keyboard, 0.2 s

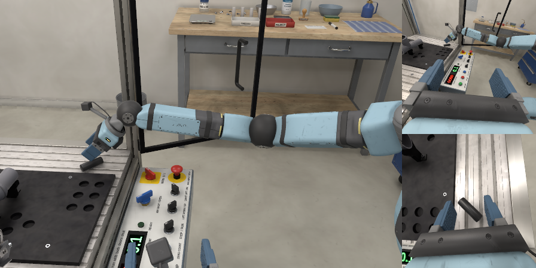R -323 608 951, -73 68 -6, -9 0 100, 58. L -36 417 370, -13 7 99, 99 5 13, 94. Camera 1473, 1 50 87, 100 -2 0

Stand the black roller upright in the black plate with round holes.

R> f7
